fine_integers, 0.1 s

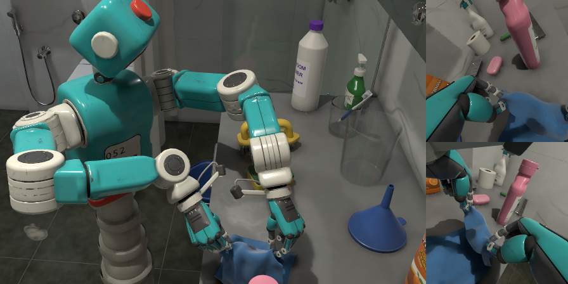R 437 0 96, 28 48 -83, 86 -51 0, 0, tips 12 26 81, 11 35 81, 4 30 41, -6 28 37, -14 28 34. L 501 46 103, -6 -24 -97, -100 3 5, 0, tips 8 -27 80, 12 -37 81, 4 -29 42, -6 -28 37, -14 -28 34. Camera 789 -336 654, -62 53 -58, 65 76 1
43716,31,9624,-23878,-13688,-7326,0,1166,2630,8050,1102,3545,8102,426,2988,4112,-632,2824,3674,-1443,2792,3385,50129,4646,10314,20383,-20935,1924,0,838,-2658,8001,1193,-3683,8075,414,-2950,4177,-620,-2802,3703,-1415,-2777,3393

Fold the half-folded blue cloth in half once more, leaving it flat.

44416,-769,7596,-23897,-13681,-7323,0,1143,3556,7658,1226,2638,7701,424,2993,4112,-635,2829,3654,-1424,2799,3394,51085,3844,8014,20389,-20948,1968,0,1078,-3365,7735,1267,-2892,7727,414,-2957,4179,-625,-2764,3727,-1394,-2784,3401
